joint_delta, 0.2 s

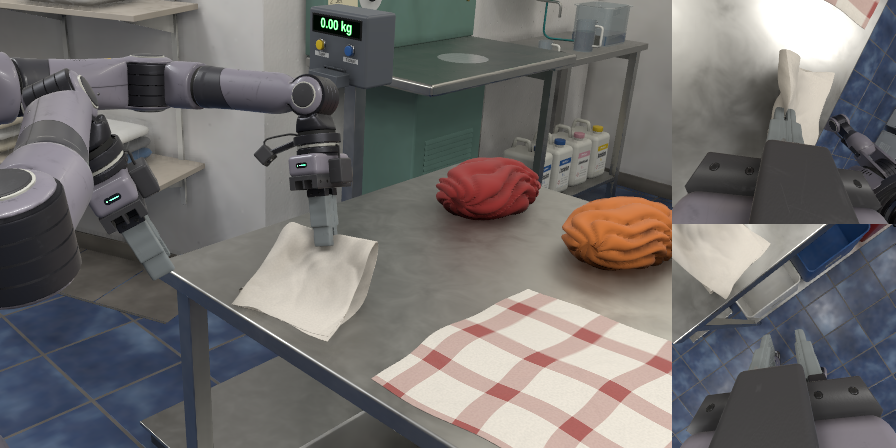R joints 94 5 -84 111 -109 93 -95, 368 52 1004, 39 14 -91, 34 -94 1, 30. L joints 81 47 -79 72 100 -77 -6, 560 279 936, 12 -36 -92, -50 -83 26, 3. Torso joints 368. Camera 589 -759 1403, -1 92 -39, 100 2 2

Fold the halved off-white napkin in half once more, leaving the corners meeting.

L474483513402521503416497
